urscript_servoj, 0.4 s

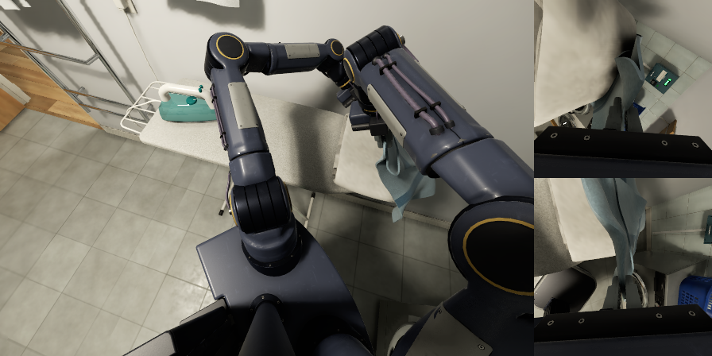R joints -57 61 18 56 -50 98 29, 390 200 1160, 38 -34 -86, 61 -61 50, 7. L joints 75 52 68 85 -6 54 34, 535 341 1062, 45 -74 -50, 65 -11 75, 6. Torso joints 589. Camera 2 58 1584, 20 39 -90, 89 -46 0
servoj([-0.9908, 1.0573, 0.3138, 0.9811, -0.8745, 1.7127, 0.4978]) # right
rq_move(238) # right
servoj([1.3043, 0.9020, 1.1829, 1.4784, -0.1116, 0.9494, 0.5919]) # left
rq_move(241) # left
set_torso([0.589])

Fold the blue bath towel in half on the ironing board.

servoj([-0.9508, 1.0175, 0.3120, 1.0038, -0.8793, 1.6892, 0.4647]) # right
rq_move(241) # right
servoj([1.1328, 0.7433, 1.1221, 1.3748, -0.2426, 1.0339, 0.6818]) # left
rq_move(249) # left
